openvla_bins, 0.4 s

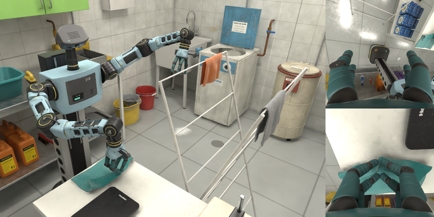R -205 268 1159, -2 88 48, -65 35 -67, 3, tips 18 -10 131, 19 9 130, -19 7 130, -19 -7 130. L 98 -225 1565, -20 96 20, -39 11 -91, 112, tips 19 66 131, 19 -66 131, -19 -66 131, -19 66 131. Camera 1701, 2 -88 -48

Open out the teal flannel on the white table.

139 140 128 128 128 128 0 128 128 128 128 128 128 128 128 128 128 128 128 128 128 128 128 128 128 255 128 128 128 128 128 128 128 128 128 128 128 128
